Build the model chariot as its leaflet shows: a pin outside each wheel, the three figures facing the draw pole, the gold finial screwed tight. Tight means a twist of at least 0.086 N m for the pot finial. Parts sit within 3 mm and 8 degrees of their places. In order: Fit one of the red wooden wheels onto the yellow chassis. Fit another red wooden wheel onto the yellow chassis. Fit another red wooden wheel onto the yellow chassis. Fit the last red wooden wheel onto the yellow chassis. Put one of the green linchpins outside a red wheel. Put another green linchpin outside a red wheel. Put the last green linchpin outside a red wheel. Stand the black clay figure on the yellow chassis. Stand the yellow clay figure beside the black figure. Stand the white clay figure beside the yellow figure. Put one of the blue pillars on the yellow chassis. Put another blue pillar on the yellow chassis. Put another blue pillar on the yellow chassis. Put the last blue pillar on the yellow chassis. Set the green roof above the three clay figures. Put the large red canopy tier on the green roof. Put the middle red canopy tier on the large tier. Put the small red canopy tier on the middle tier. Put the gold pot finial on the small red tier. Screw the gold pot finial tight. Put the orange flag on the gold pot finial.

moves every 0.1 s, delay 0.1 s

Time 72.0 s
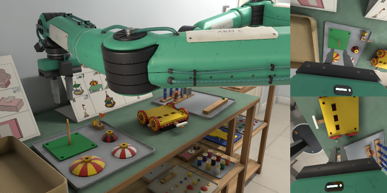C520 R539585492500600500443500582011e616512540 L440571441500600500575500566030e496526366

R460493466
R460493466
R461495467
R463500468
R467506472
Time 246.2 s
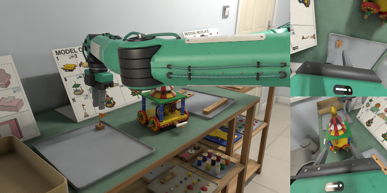C520 R545575503431554452443500582075e672536555 L461590471496600496567500426025e500531388

L501499499
hold
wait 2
L501498499
hold
hold
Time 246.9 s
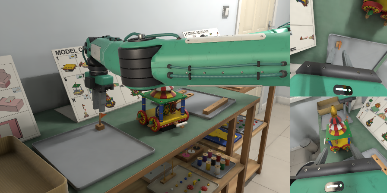C520 R546575503431554452443500582075e672536555 L461591471496600496567500426025e500531388

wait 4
L502509498500501501500
L502519498500502501500
L501521498
L501516499
L501508499
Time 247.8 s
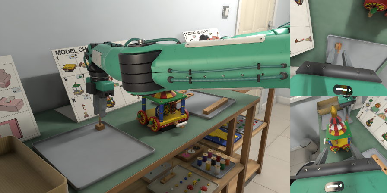C520 R546575503431554452443500582075e672536555 L461597471495600496566500425025e501534387

hold
hold
L501499499500500500475
hold
hold
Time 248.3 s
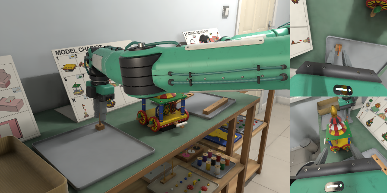C520 R546575503431554452443500582075e672536555 L461599471495600496566500425013e501535388

hold
hold
hold
L501487499
L503473499
L508459500
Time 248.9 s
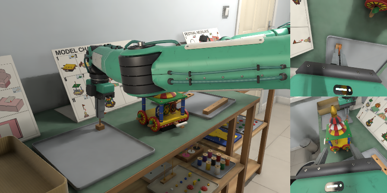C520 R545575503431554452443500582075e672536555 L461596471495600496566500425004e501535388

L515453502500501500500e498477498
L523454505500502499500e499477500
L530457507501502499500e499482501
L536461508501502498500e500485501
L538462508e501485504
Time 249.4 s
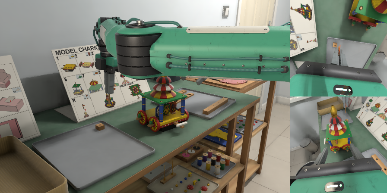C520 R546575503431554452443500582075e672536555 L472574474495600497564501423004e499524385

Re497500500 L539463509500502498500e502485506
L539464509501503499500e503485507
L539464509501502499500
L538464508501502498500
L539463508501502498500
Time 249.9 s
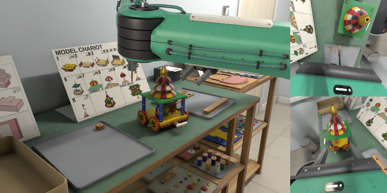C520 R546575503431554452443500582075e672537556 L492555478497600498561501421004e500516386

L539464508501502498500
L539464508501502499500e507475513
L538466508501502499500e508469512
L536479507501502499500e507480512
L531495506500502498500e505496511
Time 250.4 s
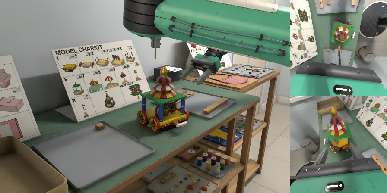C520 R546575503431554452442500582075e672536555 L513537483499600500558501419004e503504391

L519509504
L508516501
L502513498501500500500
hold
hold
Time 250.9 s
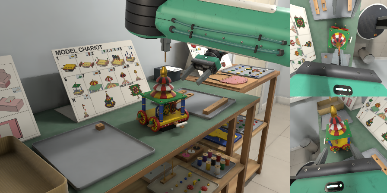C520 R545575503431554452442500582075e672536555 L520542484500600500557500418004e504505394

hold
L500499499
hold
hold
hold
L498505498
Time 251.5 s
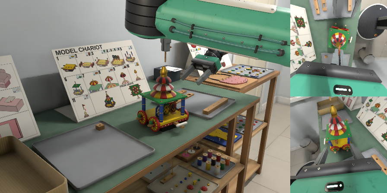C520 R546575503431554452443500582075e672536555 L520541484500600500557500418004e504505394

L496510497
L497511497
L499508498
hold
hold
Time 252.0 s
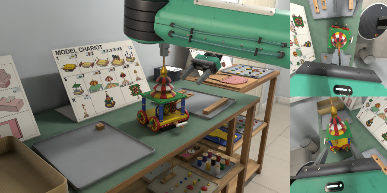C520 R546575503431554452443500582075e672536555 L518546484500600500557500418004e503507393

hold
L501503498
L501507498
L500508499
L500506499
hold
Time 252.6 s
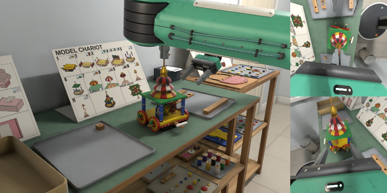C520 R546575503431554452443500582075e672536555 L519548484500600500557500418004e503509393

L501501498500500500500
hold
hold
L500499499500500500521
hold
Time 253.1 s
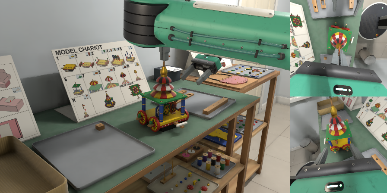C520 R546575503431554452443500582075e672536555 L519549484500600500557500418004e503509393

hold
hold
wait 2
L501487498
L500473497500500500506
L495463490e502480497
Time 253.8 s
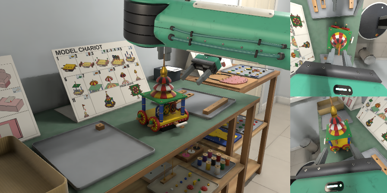C520 R546575503431554452443500582075e672536555 L519548484500600500557500418025e503509393

L488464481500500500519
L478476469
L471490459500500499514e490495462
L469499455e490497457
L471499457500500500507e492501460
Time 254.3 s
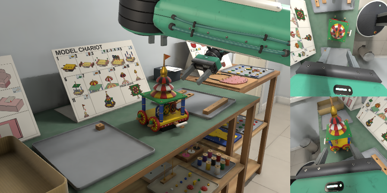C520 R546575503431554452443500582075e672536555 L510535472501600500557500418059e500502382

L478500465
L484499475
L492499487
hold
hold
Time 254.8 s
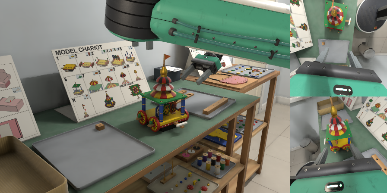C520 R546575503431554452443500582075e672536555 L499534457501600500557500418066e497503367

hold
hold
hold
hold
hold
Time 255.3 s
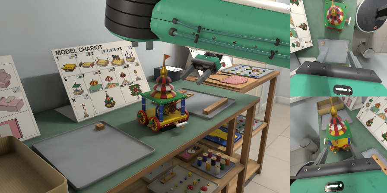C520 R546575503431554452443500582075e672536555 L499534457501600500557500418066e497503367

hold
hold
hold
hold
hold
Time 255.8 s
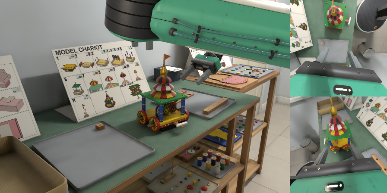C520 R546575503431554452443500582075e672536555 L499534457501600500557500418066e497503367

done
